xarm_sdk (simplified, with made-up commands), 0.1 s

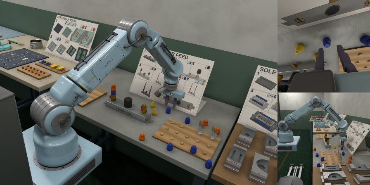R 631 -163 56, 0 0 -100, -1 -100 0, 32. Base. Camera -341 -562 662, 76 45 -47, 54 -84 7
arm.set_servo_cartesian([631.0, -163.0, 56.3, -179.9, -0.2, -0.3])
arm.set_gripper_position(381)
base.move(0.0, 0.0, 0.0)

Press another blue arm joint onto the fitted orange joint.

arm.set_servo_cartesian([630.8, -162.9, 46.1, -180.0, -0.3, -0.3])
base.move(0.0, -0.1, 0.0)
